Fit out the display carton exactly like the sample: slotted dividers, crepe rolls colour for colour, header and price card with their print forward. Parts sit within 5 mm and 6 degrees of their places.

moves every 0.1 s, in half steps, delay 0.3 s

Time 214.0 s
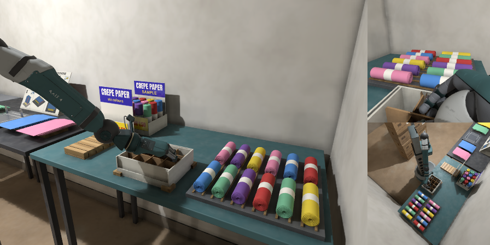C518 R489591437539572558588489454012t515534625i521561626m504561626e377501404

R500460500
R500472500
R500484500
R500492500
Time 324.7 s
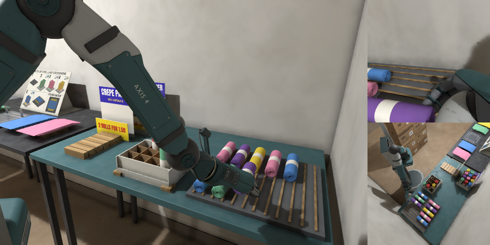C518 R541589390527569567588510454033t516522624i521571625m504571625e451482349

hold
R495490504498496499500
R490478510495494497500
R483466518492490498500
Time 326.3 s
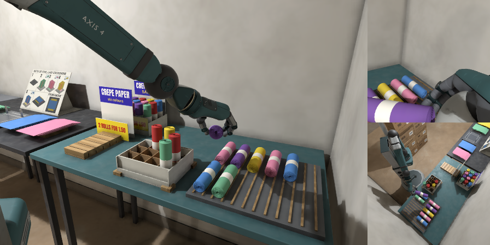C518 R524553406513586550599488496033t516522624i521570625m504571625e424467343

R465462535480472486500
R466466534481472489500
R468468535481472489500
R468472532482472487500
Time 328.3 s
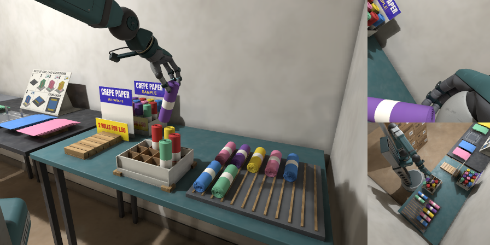C518 R491528436538592507537478590033t516522624i521570625m504571625e407463340

R456492539487470483500
R453496542488470484500
R449498544491470483500
R444502548491470483500
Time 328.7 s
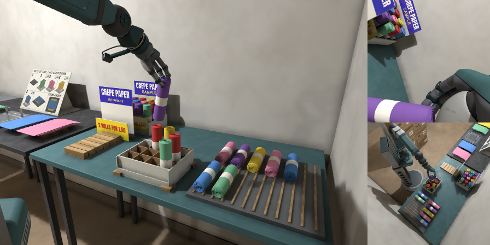C518 R484525443548587506514485598033t516522624i521570625m504571625e407463341

R440504551490470485500
R441506549492472486500
R448508542495476488500
R459516531496482491500
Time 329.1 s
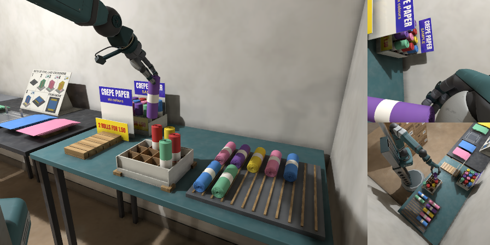C518 R474525452557581511491492599033t516522624i521570625m504571625e406464343

R470526524497486494500
R481538517498492496500
R488548509
R495562504500498500500
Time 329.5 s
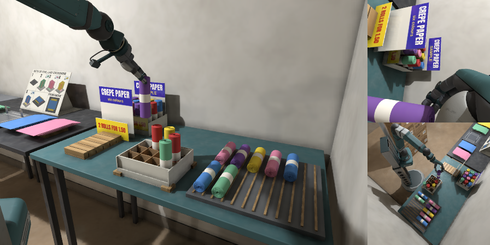C518 R465528460561577517475498597033t516522624i521570625m504571625e406464346

R499572502
R499572502
R500564500
R500548500
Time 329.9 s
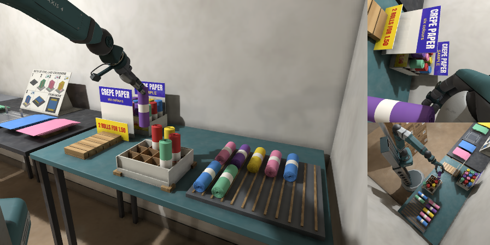C518 R463539462562576519472499596033t516522624i521570625m504571625e407465349

R501532498
R501516498
hold
hold
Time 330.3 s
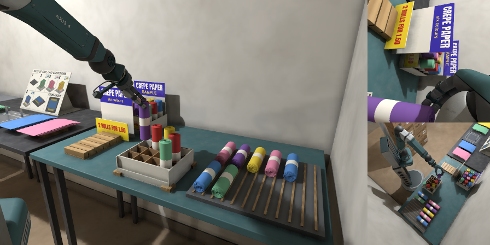C518 R463551462562576519472499596033t516522624i521570625m504571625e410466354

hold
R500502500
R502508501501500498500
R502512501
R500512500
R500510500
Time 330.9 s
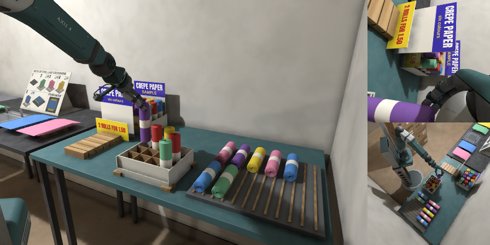C518 R463552462562576519472499596033t516522624i521570625m504571625e410467355

R500512500
R500512500
R500512500
R500510500
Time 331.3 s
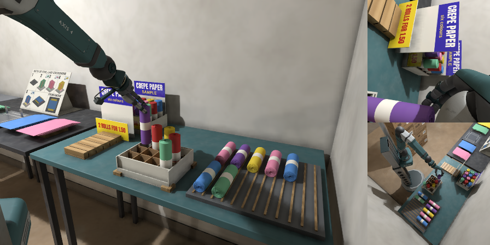C518 R463555462562576519472499596033t516522624i521570625m504571625e411467356

R500512500
R500512500
R500512500
R498510499
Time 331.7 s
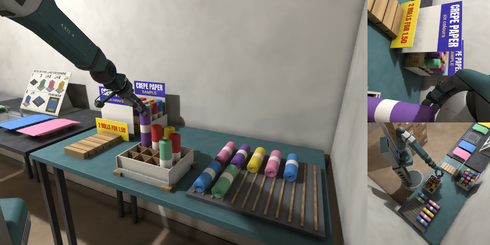C518 R463557462562576519472499596033t516522624i521570625m504571625e411468358

R498510499
R498512499
R498512499
R498512499
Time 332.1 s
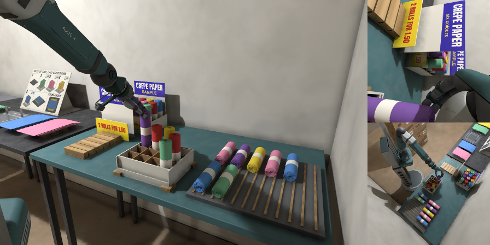C518 R463560462562576519472499596033t516522624i521570625m504571625e412468359

R500510500
R500510500
R500510500
R500510500
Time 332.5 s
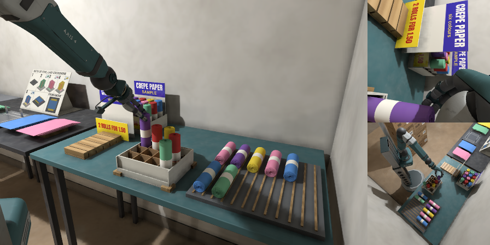C518 R463562462562576519472499596033t516522624i521570625m504571625e412469360

R500512500
R500512500
R500512500
R500512500
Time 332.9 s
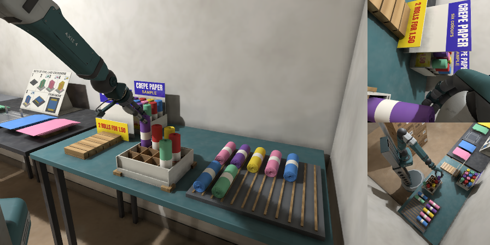C518 R463565462562576519472499596033t516522624i521570625m504571625e413469361

R500512500
R500510500
R500510500
R500512500
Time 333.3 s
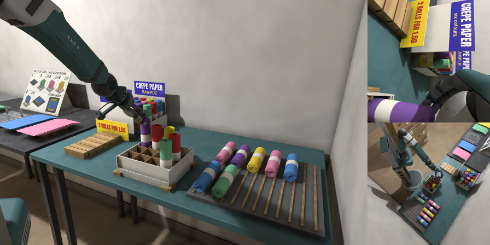C518 R463567462562576519472499596033t516522624i521570625m504571625e413470362

R500512500
R500508500
hold
hold
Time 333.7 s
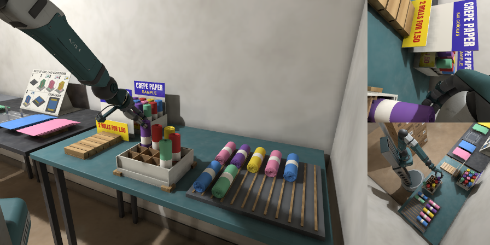C518 R463570462562576519472499596033t516522624i521570625m504571625e414471364

hold
R500500500
R501502503
R501504503
hold
R500502500
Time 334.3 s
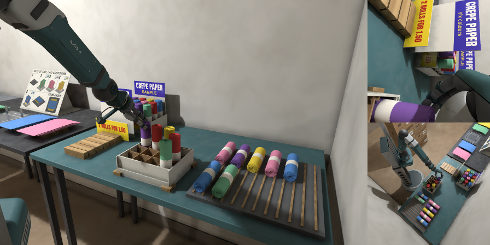C518 R463571462562576519472499596033t516522624i521570625m504571625e414471364

hold
R500502500
hold
hold
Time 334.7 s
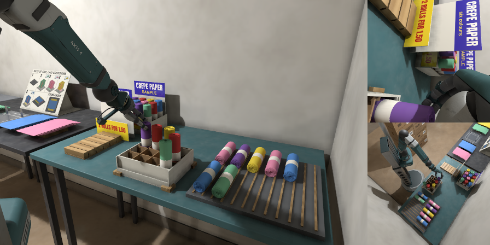C518 R463571463562576519472499596033t516522624i521570625m504571625e415471365

hold
Rt500509498i500494498m500497499
Rt500499500i500499500m500499500
Rt500498500i500502500m500502500
Rt500496500i500505500m500504500
Rt500497500i500505500m500505500
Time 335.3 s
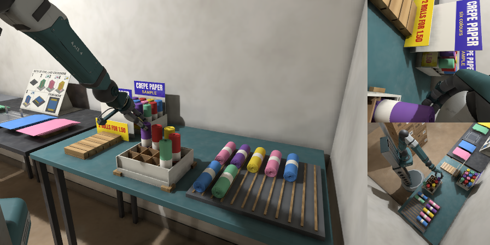C518 R463572463562576519472499596033t516522624i521570625m504571625e415471365

hold
Rm500503500
Ri500501500m500501500
R500496500
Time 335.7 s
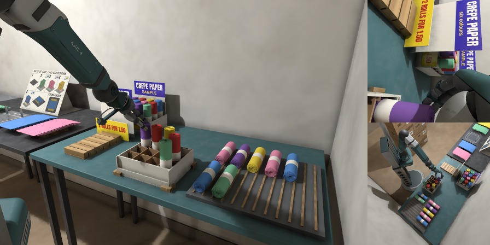C518 R463572463562576519472499596041t515518624i521575625m504574625e415471365

R501490498
R500478500
R500468500
R497464501
R498462499
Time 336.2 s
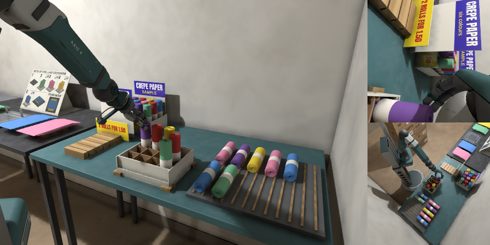C518 R463571462562576519472499596044t515517624i521576625m504577626e414471365

R500470500
R500484500
hold
hold
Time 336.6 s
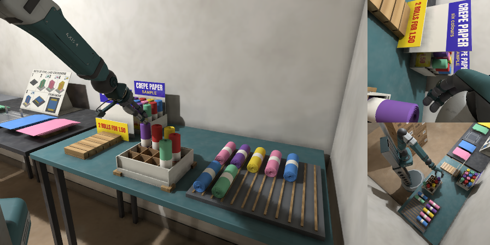C518 R463564462562576519472499596044t515517624i521576625m504577626e413469361

hold
B504500500
B517500500
B532500500
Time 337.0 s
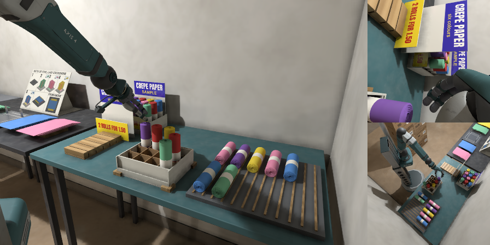C518 R463561462562576519472499596044t515517624i521576625m504577626e412469360

B543500500
B544500500
B536500500
B520500500
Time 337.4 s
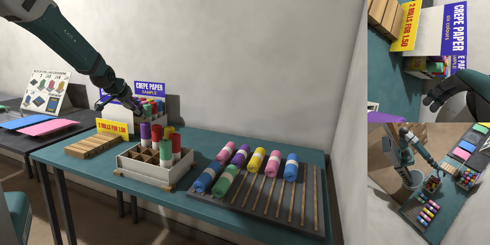C518 R459562470562576519472499596044t515517624i521576625m504577626e409469366

hold
hold
hold
hold
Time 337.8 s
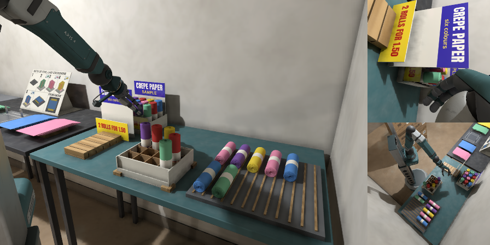C518 R454562482562576519472499596044t515517624i521576625m504577626e403469379

hold
hold
R509500496501504503500
R521500491503510506500
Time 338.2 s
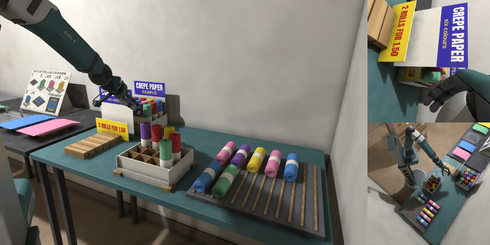C518 R454562482562576519472499596044t515517624i521576625m504577626e403469379

R537498484505518512500
R546496480507524516500
R554494478508528518500
R558494476508528518500
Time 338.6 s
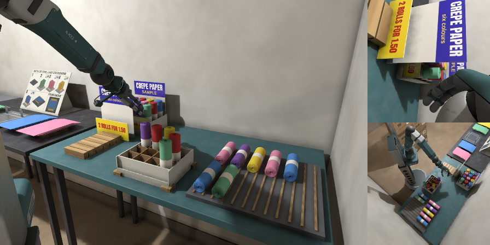C518 R457562480561578517477497597044t515517624i521576625m504577626e404469379

R560494472508530518500
R561496471511530518500
R561496471511530518500
R563496472511530518500
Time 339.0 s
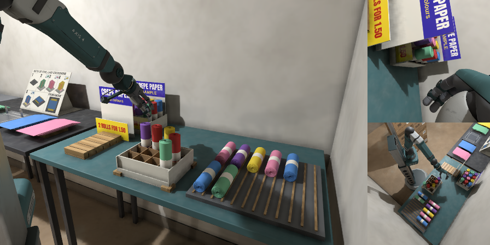C518 R468561475553584510497490599044t515517624i521576625m504577626e406469378

R563496472511530518500
R563496472512530516500
R561496471513530517500
R561496471513530517500
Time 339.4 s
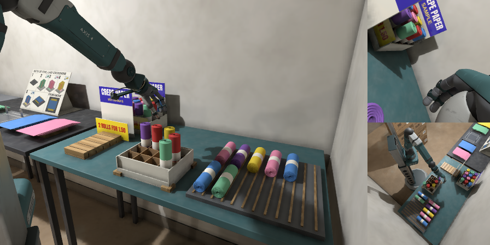C518 R480560469542590506521483596044t515517624i521576625m504577626e410469377

R563496472512530516500
R563500472512530516500
R564500470514530515500
R565500468515530514500t500499500m500501500
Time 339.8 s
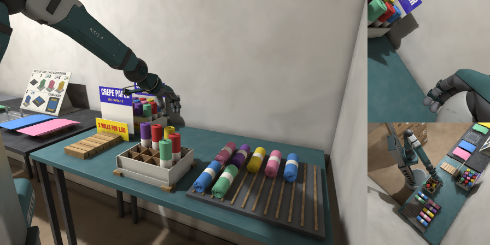C518 R492560464532595507544479587044t515517624i521576625m504577626e414470377

R566500466514530513500
R567500467514530515500
R567502467514530515500
R567502467515530514500
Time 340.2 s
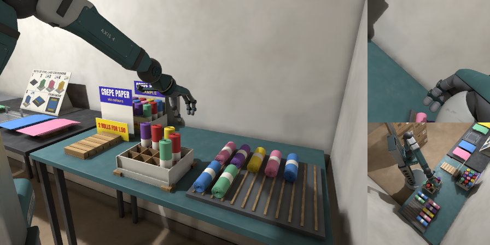C518 R504560458523597510564477573045t515517624i521576625m504577626e419472377

R567504467516530512500
R567506465516530512500
R567508465515530514500
R569506464516530512500
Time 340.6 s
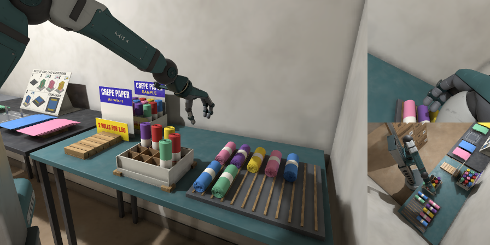C518 R518560452515597517581478554046t515516624i521576625m504577626e425475377

R569506464516530512500
R569508464516530512500
R570510462517530510500
R572514463517530510500
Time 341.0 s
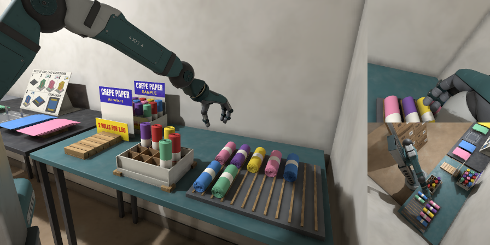C518 R532562446510596525593482533046t515516624i521576625m504577626e432479377

R573516462517530510500
R573518462517530510500
R571518461518530508500
R572518459518530508500
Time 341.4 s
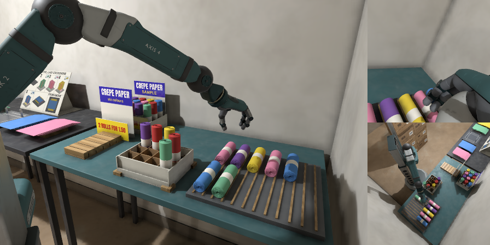C518 R546564439508593535599487510046t515516624i521576625m504578626e441485377

R575520458518530508500
R576520456520530509500
R578520457520530509500
R576520461518530508500
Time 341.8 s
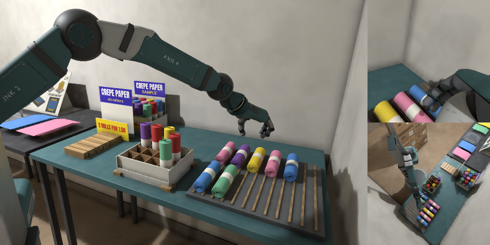C518 R562567432510588546599495487046t515516624i521576625m504578626e450493376

R576526461518528508500
R571528465518526506500
R558534469514522504500
R540540475511516502500
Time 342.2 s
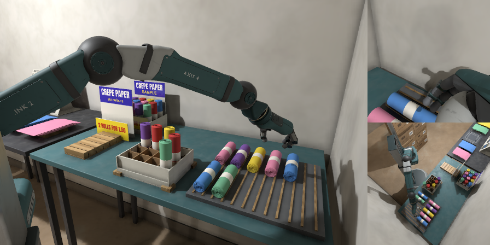C518 R578572424515582555594506466046t515516624i521576625m504578626e460505374

R523546484506510501500
R510548494
R503544499
R500536500
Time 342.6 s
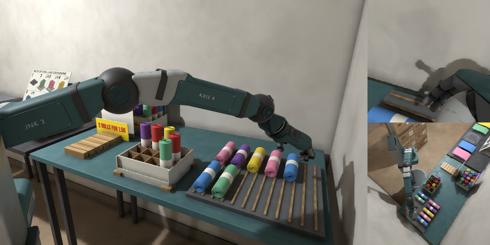C518 R589579418520578560588513455046t515516624i521577625m504578626e467520373

R500520500
R498508499
hold
hold
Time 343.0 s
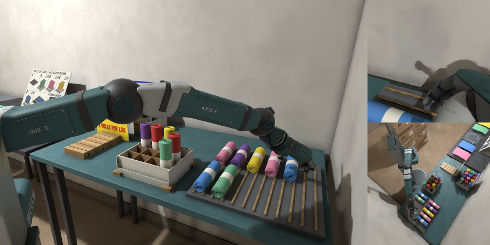C518 R590588418520577560588513454046t515516624i521577625m504578626e469526373

hold
R502504501
R503508499
R503512499
R500512500
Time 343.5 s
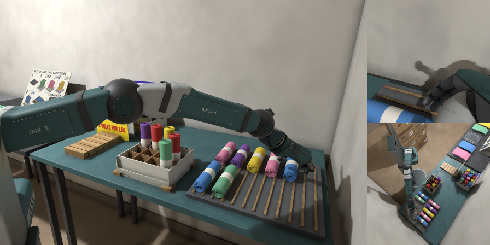C518 R589588418520577560588513454046t515516624i521577625m504578626e469526373

R498512499
R498512499
R500512500
R500512500
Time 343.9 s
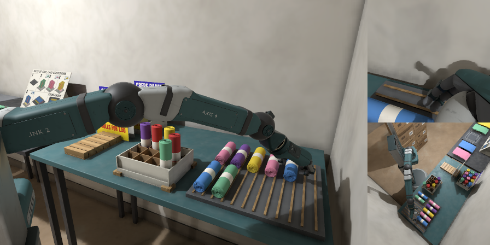C518 R590590418520577560588513454046t515516624i521577625m504578626e470528373

R500512500
R500512500
R500512500
R500510500
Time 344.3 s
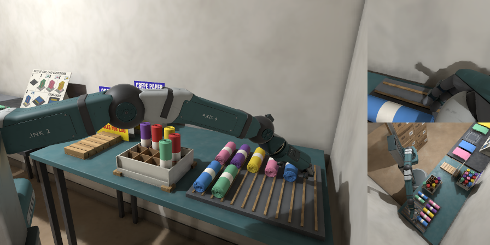C518 R590593418520577560588513454046t515516624i521577625m504578626e470529373

R500510500
R500510500
R500510500
hold
